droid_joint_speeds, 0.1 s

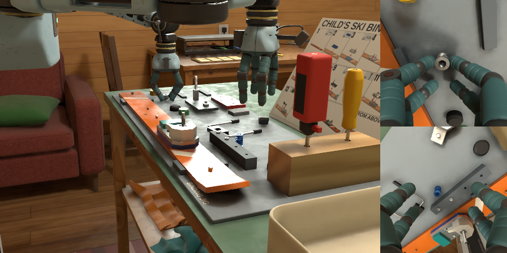R joints 87 48 -85 98 -92 94 2, 495 -236 954, 0 0 -100, -67 -74 0, 69, tips 19 -43 131, 19 42 131, -19 42 131, -19 -42 131. L joints 80 62 -97 108 -99 75 32, 444 242 847, 0 0 -100, 97 -26 0, 16, tips 19 14 131, 19 -18 131, -19 -15 131, -19 16 131. Torso joints 680. Base. Camera 89 -955 1140, 32 90 -30, 94 -34 0

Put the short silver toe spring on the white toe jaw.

[0.00, 0.00, 0.00, 0.00, 0.00, 0.00, 0.00, 0.38, 0.000, 0.000, 0.000, 0.000, 0.000, 0.000, 0.000, 0.000, 0.000, 0.000, 0.000, 0.000, 0.00, 0.00, 0.00, 0.00, 0.00, 0.00, 0.00, 0.86, 0.000, 0.000, 0.000, 0.000, -0.019, 0.002, 0.000, 0.000, 0.000, 0.000, -0.010, 0.000, 0.000, 0.000, 0.000, 0.00]
